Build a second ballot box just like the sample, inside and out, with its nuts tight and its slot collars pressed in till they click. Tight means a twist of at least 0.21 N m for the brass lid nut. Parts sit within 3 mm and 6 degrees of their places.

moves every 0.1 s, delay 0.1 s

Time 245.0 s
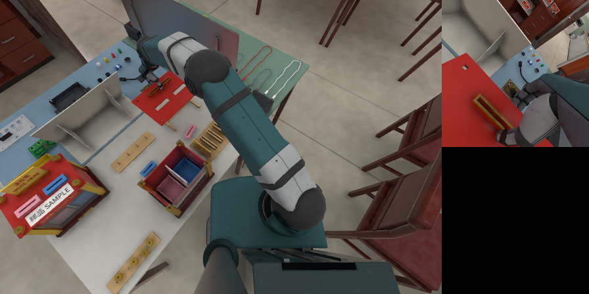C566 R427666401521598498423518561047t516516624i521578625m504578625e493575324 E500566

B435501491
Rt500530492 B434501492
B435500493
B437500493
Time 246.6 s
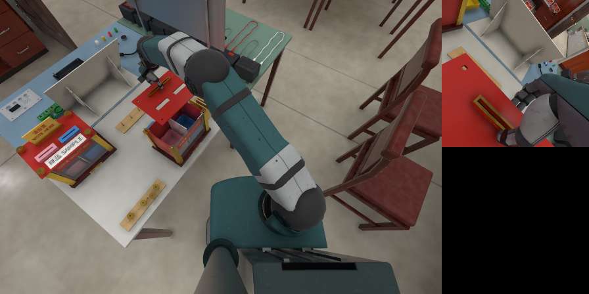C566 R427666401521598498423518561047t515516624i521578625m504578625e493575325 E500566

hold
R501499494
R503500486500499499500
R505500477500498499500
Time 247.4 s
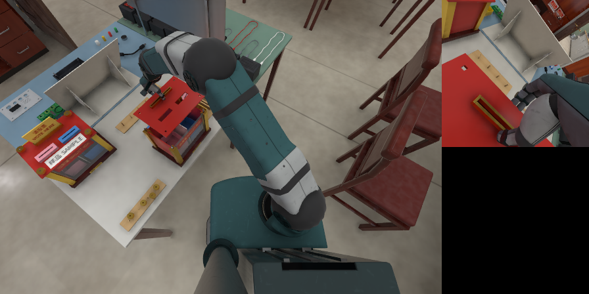C566 R431668382522598499420518557047t514516624i521578625m504578625e495562316 E500566

R510504469499497499500
R506507481
R502509493
R500506499
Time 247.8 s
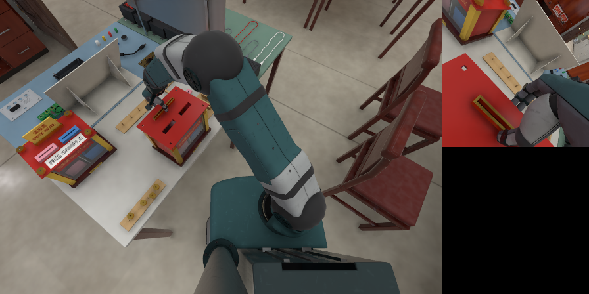C566 R434671373522598500418519554047t514516624i521578625m504578625e496558313 E500566

R500501500
hold
hold
hold
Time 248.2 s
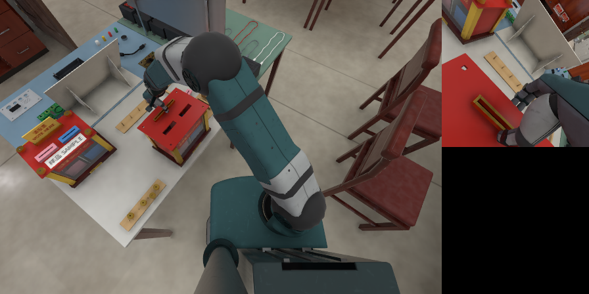C566 R434672373522598499418519554047t514516624i521578625m504578625e495558313 E500566

R501501501500500500500
R501503500
R501504500
R501505500
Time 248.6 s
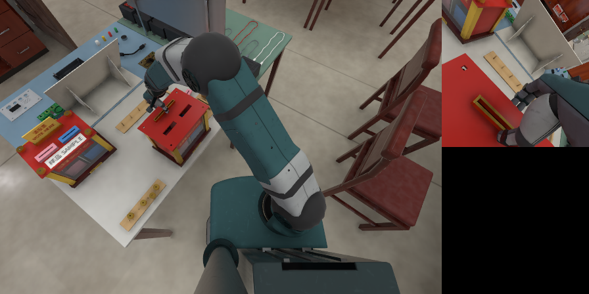C566 R434673373521598500418518554047t514516624i521578625m504578625e495559313 E500566

R501505500
R501504500
R500502500t503530492
hold
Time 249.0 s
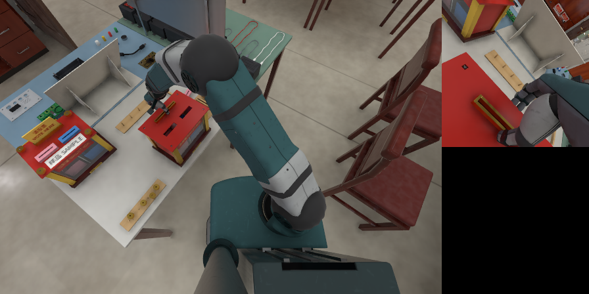C566 R434676373522598500418518554047t515516624i521578625m504578625e494560314 E500566

hold
R501506501500501500500
R501513501
R501510501
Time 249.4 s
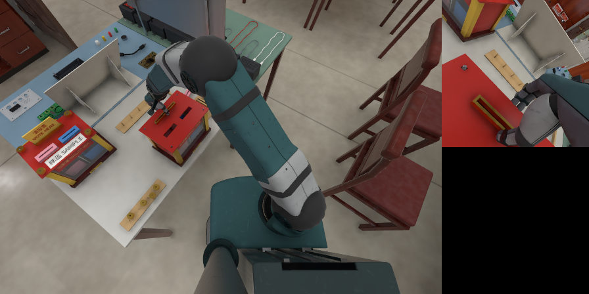C566 R433679373521598500418518555047t515516624i521578625m504578625e494562315 E500566

R501503501
hold
hold
hold
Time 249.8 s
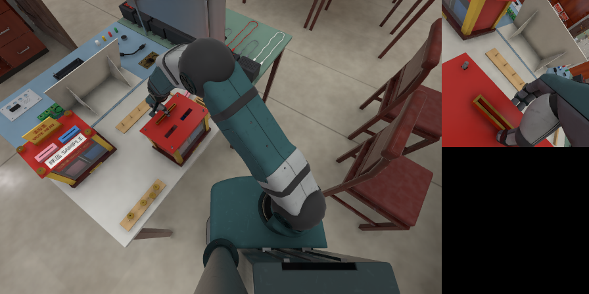C566 R434680374521598500418518555047t515516624i521578625m504578625e493562315 E500566

hold
R501500500500500500500t501523495i500486498m500492498
Rt500508499i500495499m500497499
Rt500499500i500501500m500501500
Rt500497500i500503500m500503500
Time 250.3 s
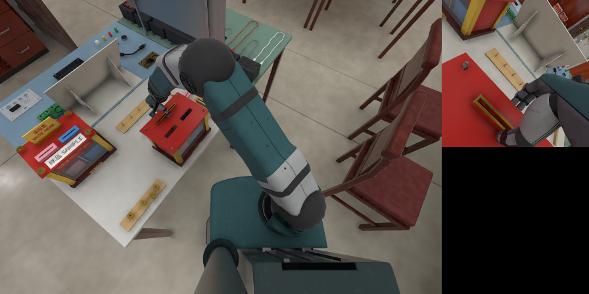C566 R434680374521598500418517555050t515515624i521579625m504579625e493562315 E500566

Rt500495500i500505500m500505500
Rt500491500i500508500m500508500
Rt500494500i500505500m500504500
Rt500498500i500501500
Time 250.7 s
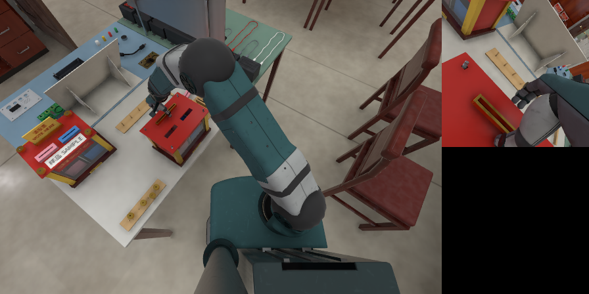C566 R434680374521598500418518555064t515507624i521586625m504586625e493562315 E500566

hold
Rt500501500
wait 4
R500500500
hold
hold
R500495500
R500490500
R500485500
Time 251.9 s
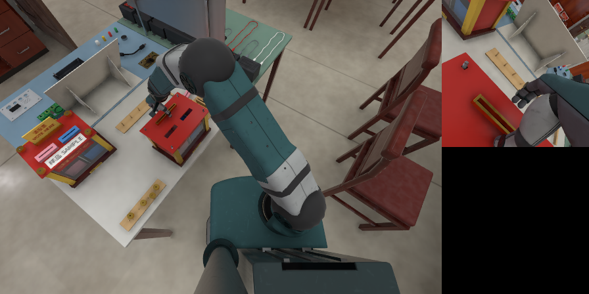C566 R434678374521598500418518555063t515508624i521585625m504586625e494561315 E500566

R500483500
R501485500
R500489500
R500494500
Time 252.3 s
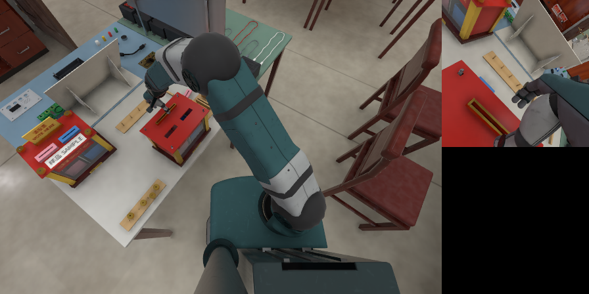C566 R434673374521598500418517555063t515508624i521585625m504586625e495558313 E500566

hold
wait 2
Ri500501500m500499500
Rt500496501i498506501m500488496
Rt500488500i496513500m501467479
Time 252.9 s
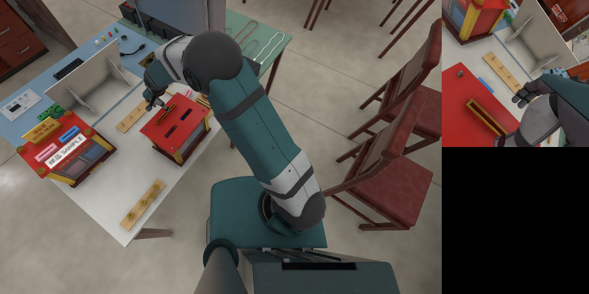C566 R434671374521598500418518555063t515508624i521586625m504585625e496558313 E500566

Rt500483499i495514499m502462461
Rt500485498i496513498m501475458
Rm501491473
hold
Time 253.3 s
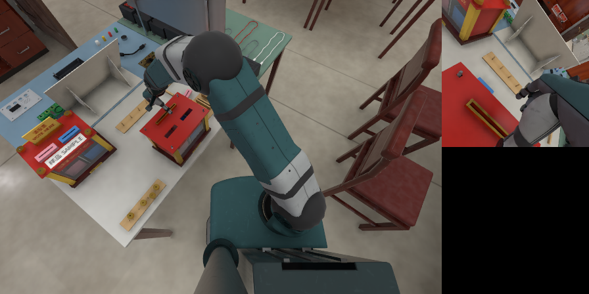C566 R434671374521598500418518555070t515489623i516604624m506544582e496558313 E500566

Rm500499496
hold
R500496499t501511502i500483502
R498488497
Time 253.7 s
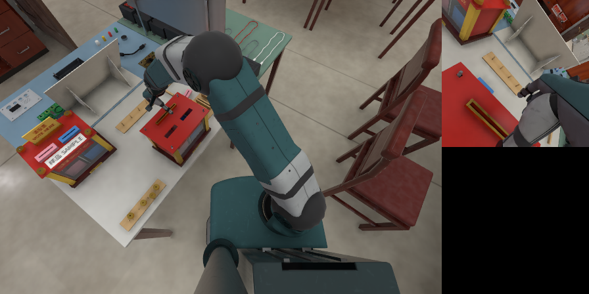C566 R434671374521598500418518555072t515488623i515606624m506543575e496558313 E500566

R491486488500498501500t500514501i500486501
R480491474500495501500t500510500i500490500
R473496463500494502500t500508499i500490499
R470499457500493503500t500509499i500490499
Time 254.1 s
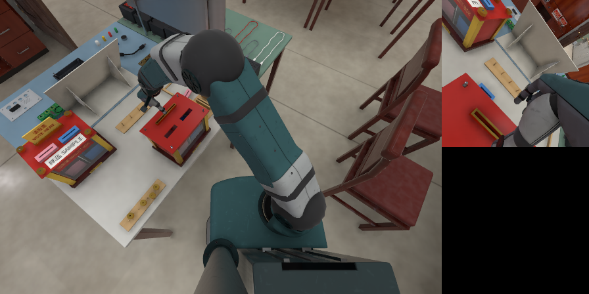C566 R427666366520598501416516551044t515505625i515584626m506543575e494554307 E500566

R470499454500492503500t500510500i500495500
R472499452500492503500t500502500i500497500m500500499
R473500450500493503500t500510499i501488498m501500497
R475501449500493503500t500503500i500499500m500501500
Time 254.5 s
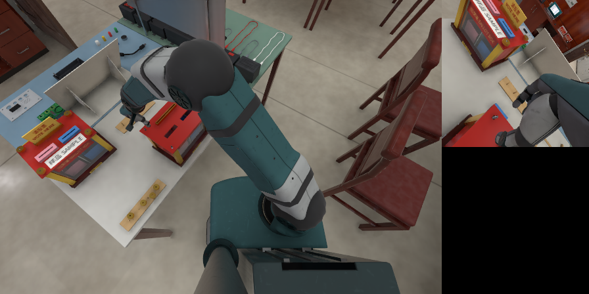C566 R415666346515599504410512541032t515513624i515576625m506543574e490552298 E500566

R478500448500492502500t499500500i500502501
R479499447499492503500t500500501m500500501
R481500446499493503500t500501500i500502500
R484500446499492503500
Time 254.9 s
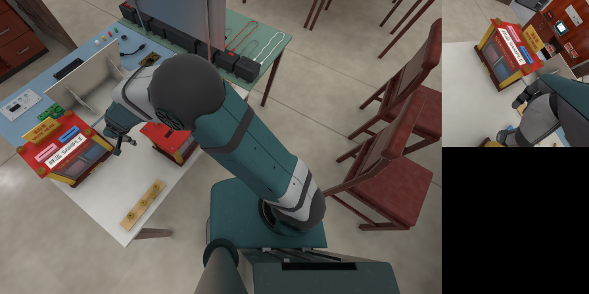C566 R406666324511599505405509530029t515516625i516576626m506544574e487551289 E500566

R486500445499492503500
R488499445499492503500
R491499444499492502500
R493500444498492502500
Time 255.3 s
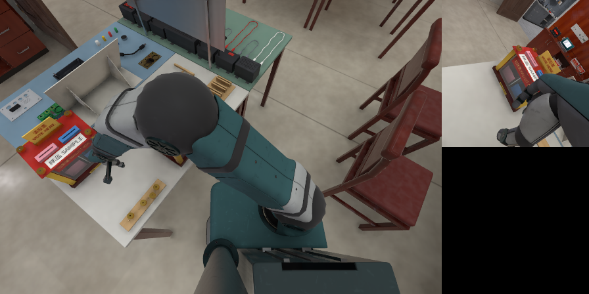C566 R400666301506600505402505518027t515517624i515576625m506543574e486549280 E500566

R495502443498492503500
R497504443498492503500
R499513448498493502500
R501526456498494502500
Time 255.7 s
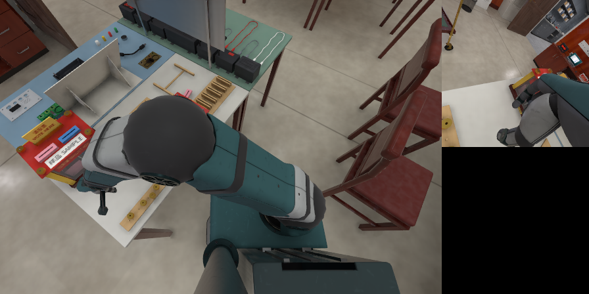C566 R398668278502600503400502506027t515517624i515576625m506543574e484549271 E500566

R501540468499495502500
R501549482
R501553492
R500554497
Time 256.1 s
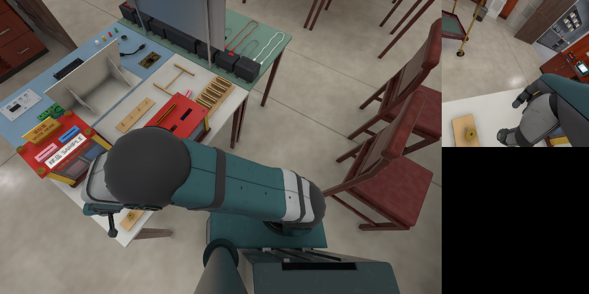C566 R399686267500600502400500501028t515517624i515576625m506543574e473561268 E500566

R500552498
R500549499
R501540500
R501528500
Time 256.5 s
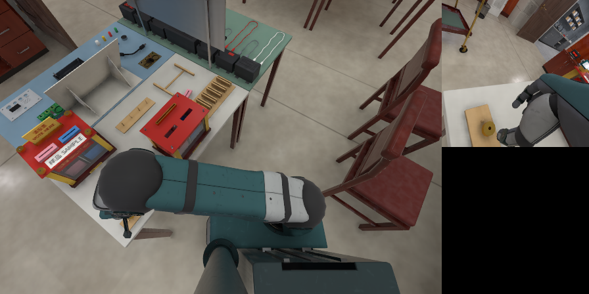C566 R399708266500600502400500500028t515517624i515576625m506543574e464577268 E500566

R501515500
R500505500
R500501500500500500500
hold
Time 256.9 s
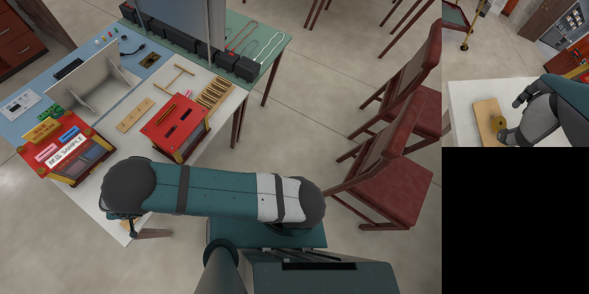C566 R399714266500600502400500501028t515517624i515576625m506543574e463581268 E500566

hold
R501505501
R502511501
R501515501
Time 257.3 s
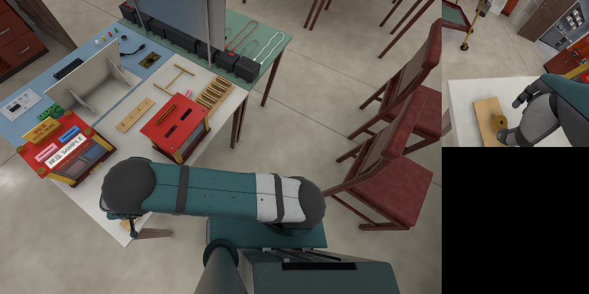C566 R399716266500600502400500501028t515517624i515576625m506543574e462583268 E500566

R501516501
R501514501
R501511500
R500506500
